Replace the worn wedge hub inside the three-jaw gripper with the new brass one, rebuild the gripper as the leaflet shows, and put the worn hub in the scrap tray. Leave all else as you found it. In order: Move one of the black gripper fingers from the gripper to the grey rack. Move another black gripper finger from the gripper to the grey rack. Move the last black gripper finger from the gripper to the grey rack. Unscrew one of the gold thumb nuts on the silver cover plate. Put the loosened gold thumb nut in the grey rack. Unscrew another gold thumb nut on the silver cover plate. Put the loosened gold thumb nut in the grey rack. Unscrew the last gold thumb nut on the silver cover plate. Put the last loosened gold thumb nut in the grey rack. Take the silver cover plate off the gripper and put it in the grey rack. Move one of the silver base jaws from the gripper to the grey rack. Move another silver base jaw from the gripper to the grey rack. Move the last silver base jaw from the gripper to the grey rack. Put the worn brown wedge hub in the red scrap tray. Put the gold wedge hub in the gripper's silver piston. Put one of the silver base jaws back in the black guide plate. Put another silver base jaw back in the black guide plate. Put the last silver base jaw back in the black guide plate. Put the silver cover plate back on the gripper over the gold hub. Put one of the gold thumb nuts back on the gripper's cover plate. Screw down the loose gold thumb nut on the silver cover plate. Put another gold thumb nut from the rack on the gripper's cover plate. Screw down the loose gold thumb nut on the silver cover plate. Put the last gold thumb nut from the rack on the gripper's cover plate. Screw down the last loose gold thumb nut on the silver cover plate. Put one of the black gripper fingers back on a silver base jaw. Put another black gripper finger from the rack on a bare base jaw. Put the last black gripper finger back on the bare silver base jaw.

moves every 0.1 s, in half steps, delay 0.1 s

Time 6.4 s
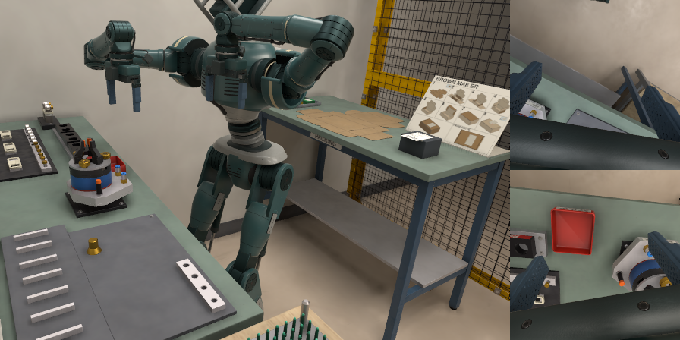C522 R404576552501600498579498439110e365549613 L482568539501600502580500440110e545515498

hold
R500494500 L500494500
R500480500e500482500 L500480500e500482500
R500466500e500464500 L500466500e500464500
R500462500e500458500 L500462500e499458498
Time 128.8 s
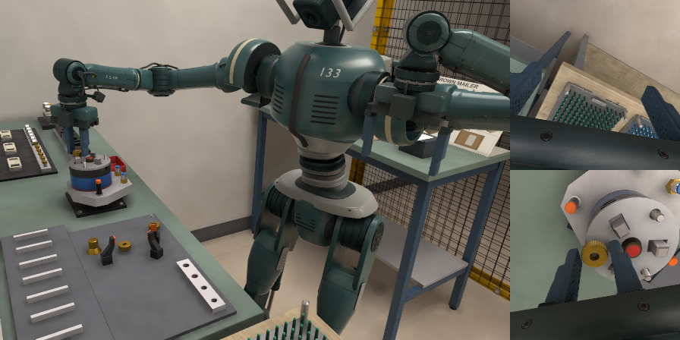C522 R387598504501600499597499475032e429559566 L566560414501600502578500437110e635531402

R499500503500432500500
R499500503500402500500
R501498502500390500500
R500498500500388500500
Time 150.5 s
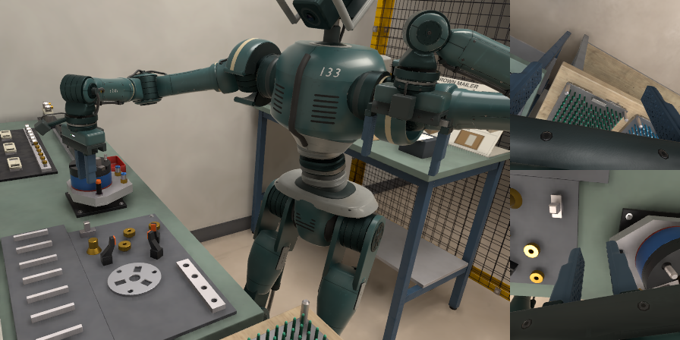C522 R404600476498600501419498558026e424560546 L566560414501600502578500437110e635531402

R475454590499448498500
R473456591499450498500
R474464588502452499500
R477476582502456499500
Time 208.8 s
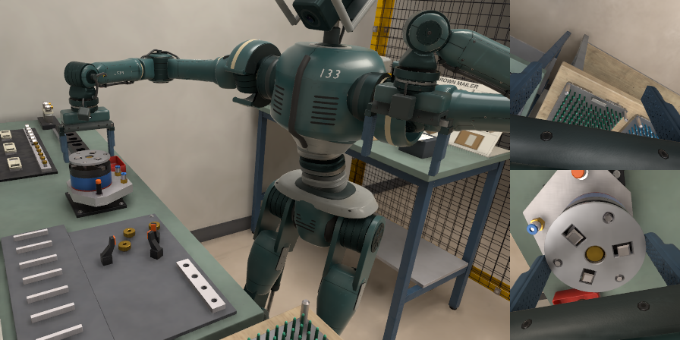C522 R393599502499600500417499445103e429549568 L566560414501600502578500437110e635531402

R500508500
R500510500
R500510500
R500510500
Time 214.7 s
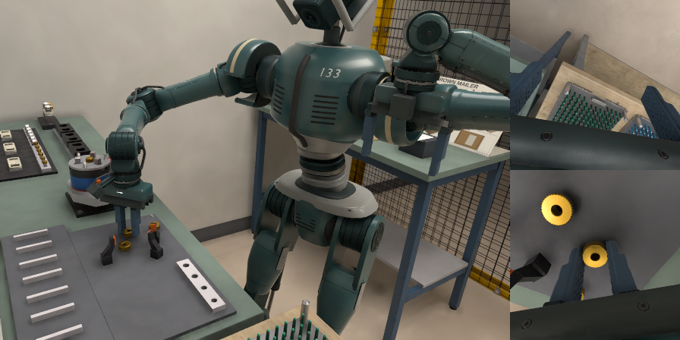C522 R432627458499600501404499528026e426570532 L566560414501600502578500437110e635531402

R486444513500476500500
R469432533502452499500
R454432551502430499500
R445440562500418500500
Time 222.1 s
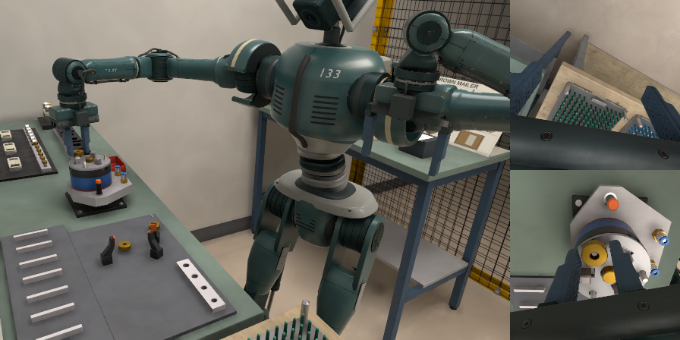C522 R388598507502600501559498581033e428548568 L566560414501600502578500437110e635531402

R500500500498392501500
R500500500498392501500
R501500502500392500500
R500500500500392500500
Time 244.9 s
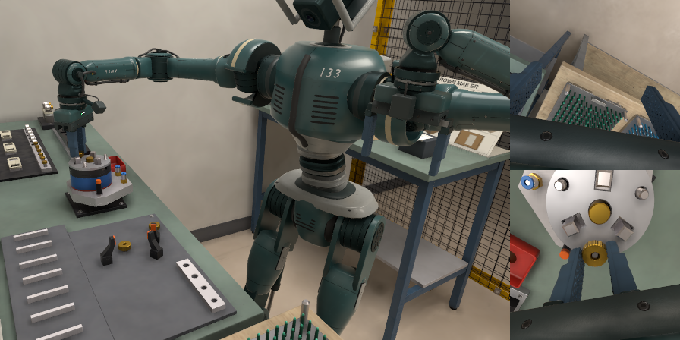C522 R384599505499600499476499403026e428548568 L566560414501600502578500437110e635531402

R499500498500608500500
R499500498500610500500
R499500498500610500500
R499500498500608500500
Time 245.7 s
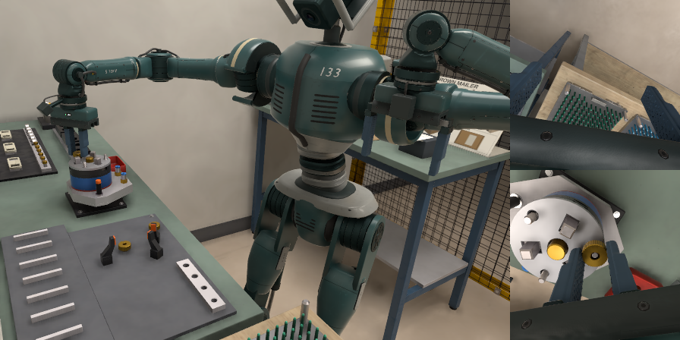C522 R385599508499600501405499532026e428548568 L566560414501600502578500437110e635531402

R499500498500608500500
R499500498500610500500
R499500498500610500500
R499500498500608500500
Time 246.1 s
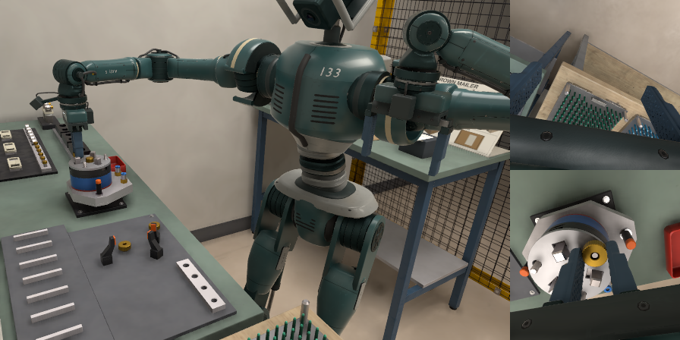C522 R387599508500600502460498591026e429549568 L566560414501600502578500437110e635531402

R499500498500604500500
R500500500500580500500
R500500500500466500500
hold
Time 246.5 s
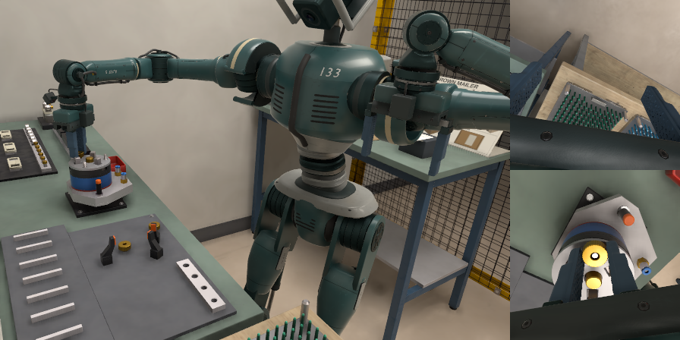C522 R387599507501600501516498599026e429549568 L566560414501600502578500437110e635531402

hold
hold
hold
R500500500500500500515
R500500500500500500507
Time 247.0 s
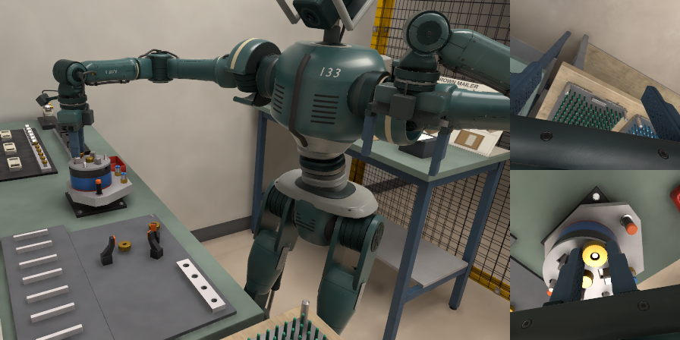C522 R387599508500600502493498600026e429549568 L566560414501600502578500437110e635531402

hold
hold
R500490500
R500472500
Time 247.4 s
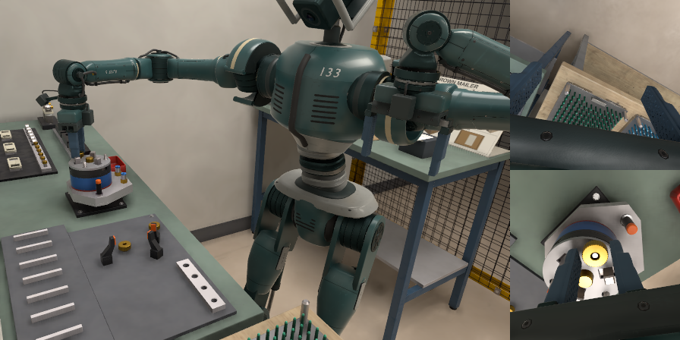C522 R387599508501600502493498600033e429549568 L566560414501600502578500437110e635531402

R502452499500498500500
R504438498
R512442492500492500500
R529464482500480500500
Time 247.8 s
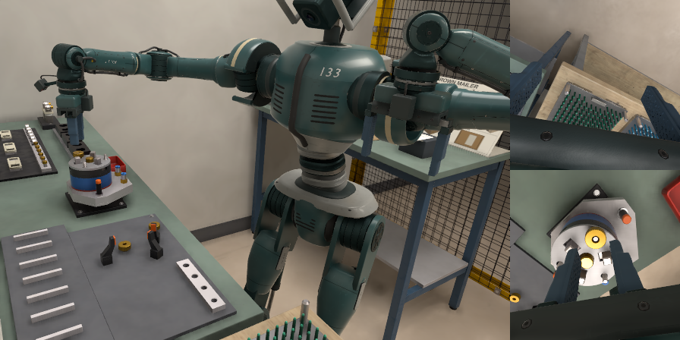C522 R388587507500600501491499600033e428548568 L566560414501600502578500437110e635531402

R549492468500470500500
R567518454500464500500
R578536445502458499500
R580544444502456499500
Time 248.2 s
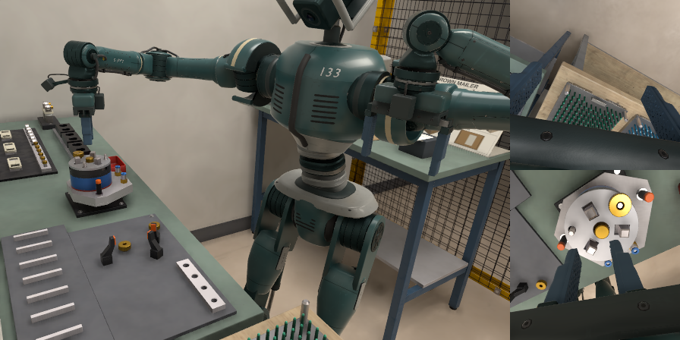C522 R399587500499600502468498595033e428548566 L566560414501600502578500437110e635531402

R578546445499454498500
R579548447499452498500
R580548446500452500500e489518463
R580546446500452500500
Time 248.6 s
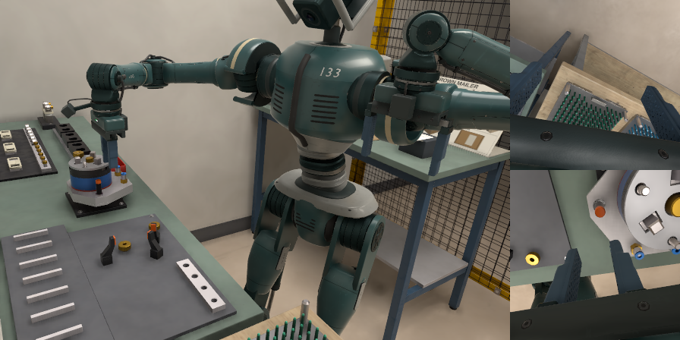C522 R416598488499600502436498577033e426552561 L566560414501600502578500437110e635531402

R579546448499454498500
R579550448499456498500
R578552449500458500500
R572556452500460500500
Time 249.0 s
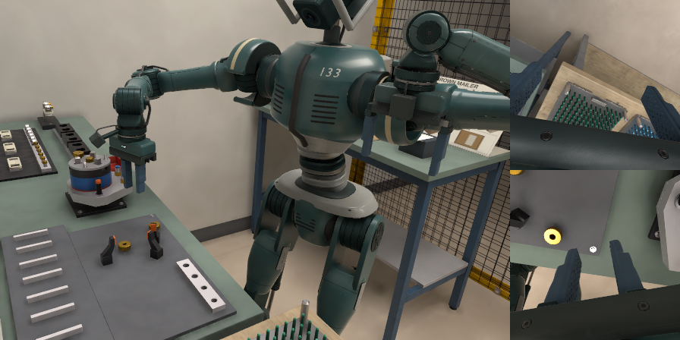C522 R433608476499600502414498550033e424558550 L566560414501600502578500437110e635531402

R558556459499466498500
R537554471499474498500
R519542484498484501500
R508520494
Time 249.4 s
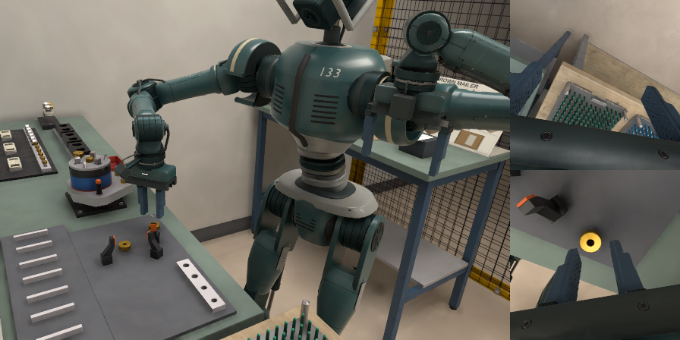C522 R444620468499600502404498529033e424566539 L566560414501600502578500437110e635531402

hold
hold
hold
R498514501500500500505
R498526501
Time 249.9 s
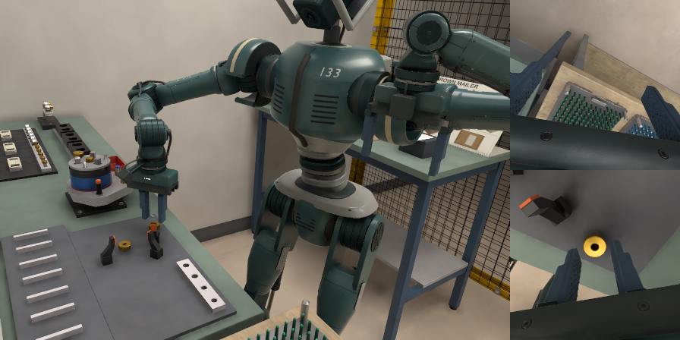C522 R444622468498600501404498528033e425567538 L566560414501600502578500437110e635531402

R500526500
R502520499
hold
R500502500
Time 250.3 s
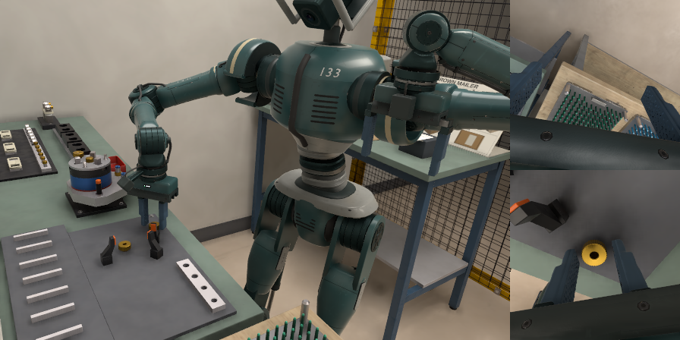C522 R444627468498600501404498528038e425569538 L566560414501600502578500437110e635531402

hold
hold
R500500500499500498462
hold
hold
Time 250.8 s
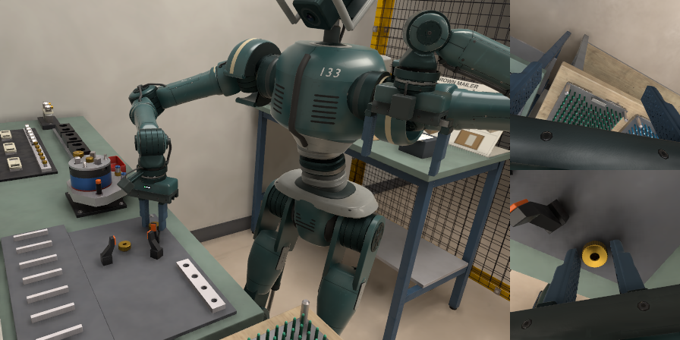C522 R444627468499600501404499528030e425569538 L566560414501600502578500437110e635531402

hold
hold
hold
R498488501500496500500
R498468505500488500500
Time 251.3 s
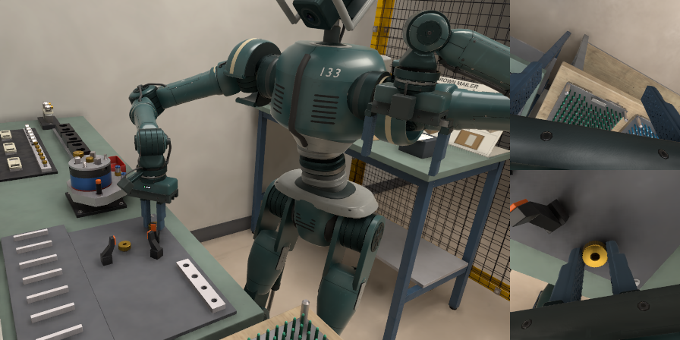C522 R444627468499600501404499527026e425569539 L566560414501600502578500437110e635531402

R487452515500472500500
R474444528503450501500
R462444536502430499500
R456450541500420500500
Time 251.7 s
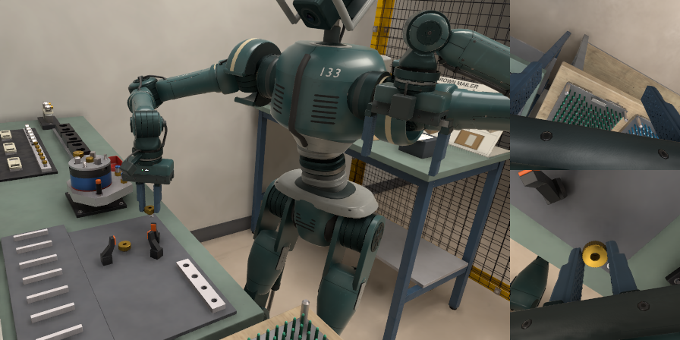C522 R440616472498600501400498498026e424564542 L566560414501600502578500437110e635531402

R453456545500412500500
R449458547500406500500
R448460549500400500500
R449462551500398500500
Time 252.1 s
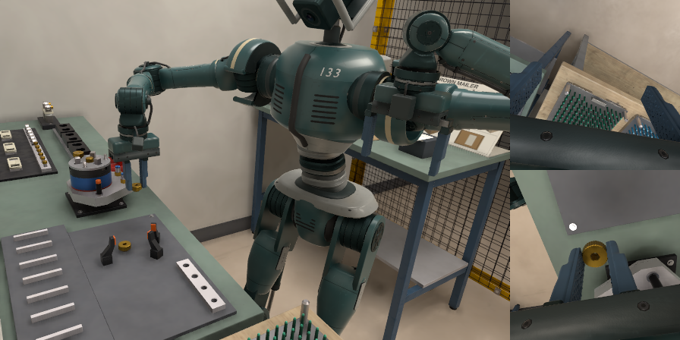C522 R429606480499600499424498436026e424556554 L566560414501600502578500437110e635531402

R452462552502396499500
R453460549503398501500
R452460548501400502500
R450460548500402500500
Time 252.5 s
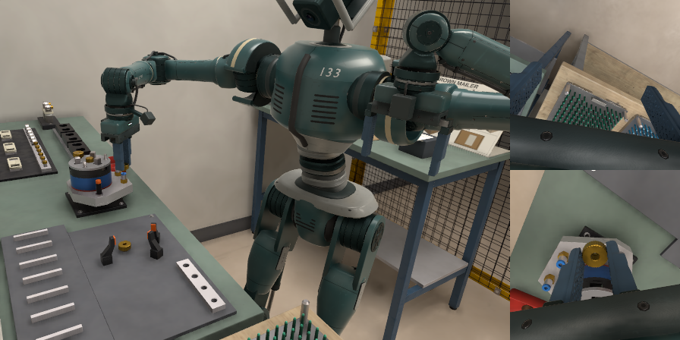C522 R418598490499600499491499400026e427550565 L566560414501600502578500437110e635531402

R449462551500406500500
R447466552500414500500
R453478549500424500500
R462498541501436502500
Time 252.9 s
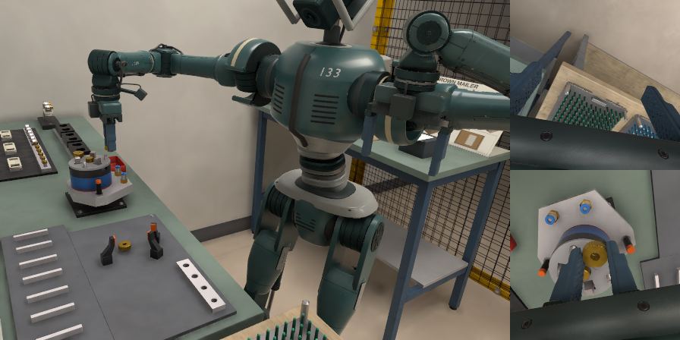C522 R408590501500600498555498417026e431545573 L566560414501600502578500437110e635531402

R475516527501456502500
R488524512502480499500
R497520504
hold
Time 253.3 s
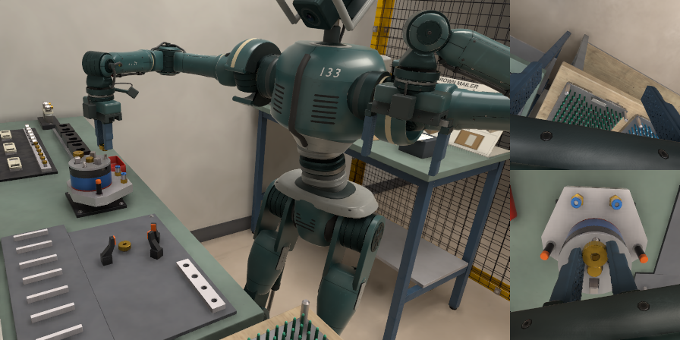C522 R404593506501600499575498434026e433544577 L566560414501600502578500437110e635531402

hold
hold
R499500498
R497504495
R497508495498500501500
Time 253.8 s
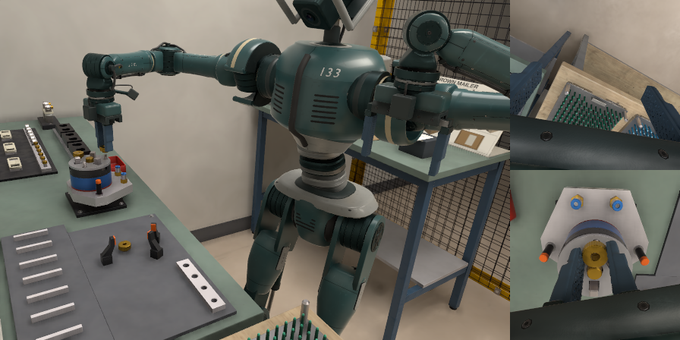C522 R404594506501600499575498434026e433544577 L566560414501600502578500437110e635531402

R499508498
R500508500
R500510500
R502514499
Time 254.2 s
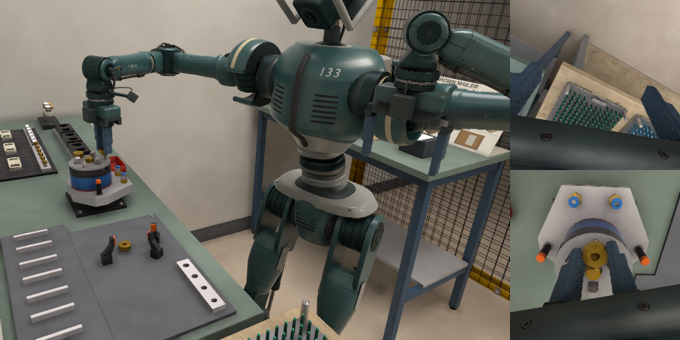C522 R404595505500600498575498434026e433545576 L566560414501600502578500437110e635531402

R502518499
R497502499500500500500
hold
hold
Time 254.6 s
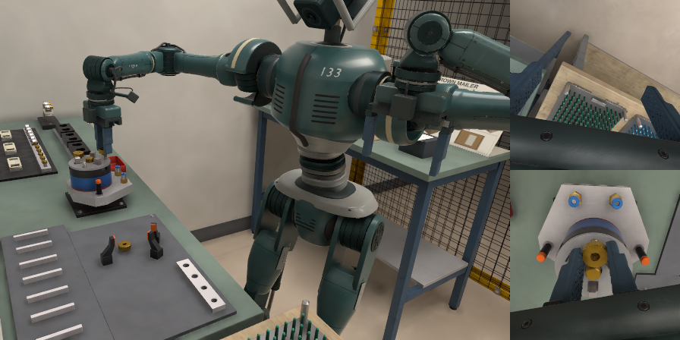C522 R404595505500600498575499434026e433545576 L566560414501600502578500437110e635531402

hold
hold
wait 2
R501500502
R503496501501500497500
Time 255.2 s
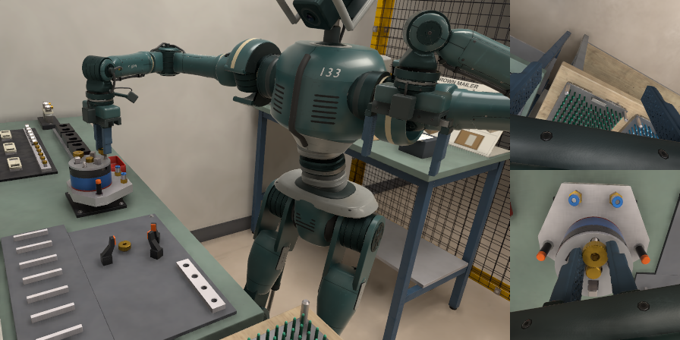C522 R403595505500600498575499434026e433545576 L566560414501600502578500437110e635531402

R504496503
R504496503
R504502503
R501506502
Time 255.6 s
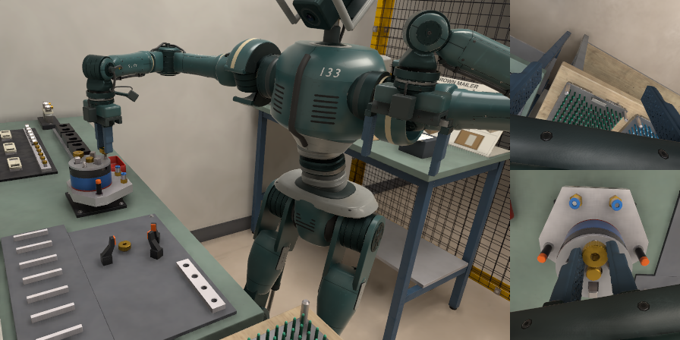C522 R404595505501600498575498434026e433544577 L566560414501600502578500437110e635531402

R500510500
R500510500
R500510500
R500510500
